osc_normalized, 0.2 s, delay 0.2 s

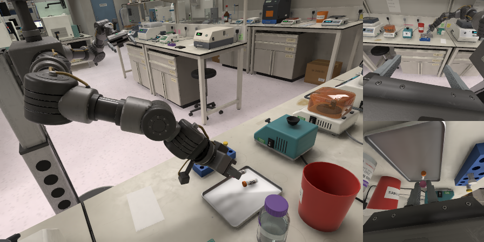R 393 -834 70, 63 -18 -76, 2 98 -21, 16. L 453 48 328, 0 -94 -33, -98 6 -17, 110. Camera 48 -1164 512, 44 76 -48, 83 -55 -10

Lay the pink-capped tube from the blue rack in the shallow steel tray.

[-0.012, -0.021, -0.100, 0.017, -0.013, -0.027, 0.80, 0.000, 0.000, 0.000, 0.000, 0.000, 0.000, -1.00]
